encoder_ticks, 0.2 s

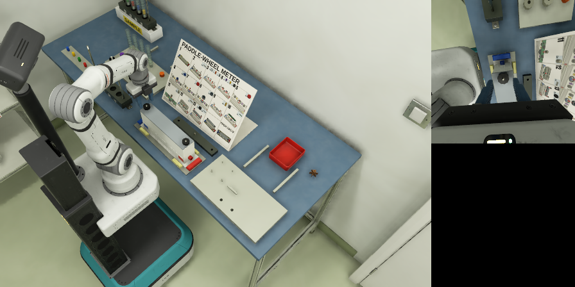R joints -26 -16 135 0 61 119, 304 117 148, 0 0 -100, 100 -5 0, 43. Torso joints 420. Base. Camera -207 -819 1356, 39 40 -83, 72 -69 0
1756,1867,3580,2046,2744,3400,43,420,0,0,2048

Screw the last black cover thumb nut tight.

1755,1843,3523,2046,2825,3400,70,420,0,0,2048
